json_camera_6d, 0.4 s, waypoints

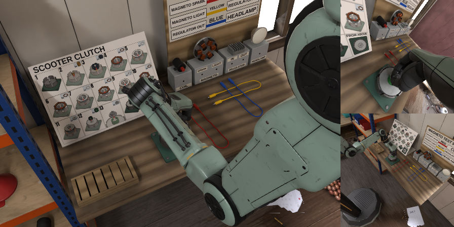R 12 32 1020, 3 69 73, 70 -53 47, 7, tips 23 41 147, 30 65 148, 8 69 148, -13 50 71. Camera 856, -6 -69 -72
{"arm": {"position": [0.012, 0.032, 1.020], "rotation": [-0.709, -0.498, 0.500, 0.705, -0.528, 0.474], "gripper": 0.007, "thumb": [0.023, 0.041, 0.147], "index": [0.030, 0.065, 0.148], "middle": [0.008, 0.069, 0.148], "ring": [-0.013, 0.050, 0.071]}}

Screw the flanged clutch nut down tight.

{"arm": {"position": [0.013, 0.041, 1.023], "rotation": [-0.705, -0.484, 0.519, 0.707, -0.540, 0.457], "gripper": 0.000, "thumb": [0.022, 0.059, 0.142], "index": [0.029, 0.054, 0.146], "middle": [0.007, 0.060, 0.145], "ring": [-0.013, 0.051, 0.070]}}
